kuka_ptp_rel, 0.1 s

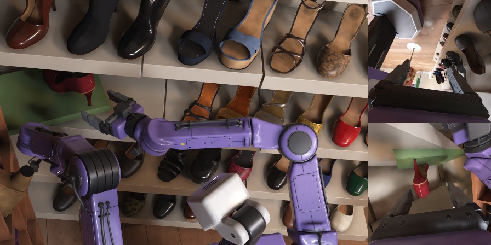R joints 127 5 74 92 35 44 -102, 557 205 415, 75 61 -25, -63 78 1, 88. L joints 141 -3 -25 96 82 -104 -117, 471 248 210, -19 -65 -74, 96 -28 0, 94. Torso joints 516. Camera -265 263 1479, 56 -21 -80, -21 -97 10

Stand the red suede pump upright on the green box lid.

R: PTP_REL {A1 0.31, A2 0.05, A3 0.09, A4 0.67, A5 -0.22, A6 0.51, A7 0.35}
